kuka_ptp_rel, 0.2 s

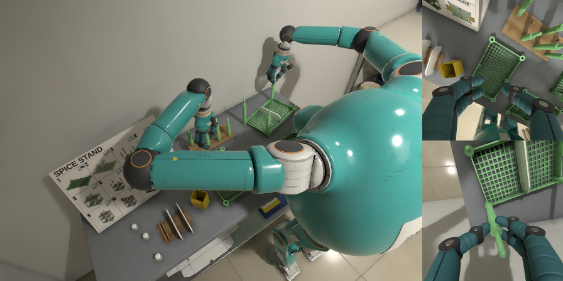R joints 76 54 -63 76 87 -80 -52, 569 -235 137, 9 13 -99, 3 99 14, 5, tips 0 -11 144, 12 12 146, -12 11 146. L joints 77 84 -62 125 -82 88 -4, 358 279 220, 0 1 -100, 46 -89 -1, 26, tips 0 22 145, 12 -21 147, -12 -21 147. Torso joints 486. Base. Camera -174 498 883, 60 -26 -76, -52 -85 -12

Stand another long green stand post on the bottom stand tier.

R: PTP_REL {A1 -0.44, A2 -0.23, A3 -0.08, A4 -0.20, A5 -0.30, A6 0.44, A7 -0.13}
R: GRIP(0.0)
L: GRIP(26.3)
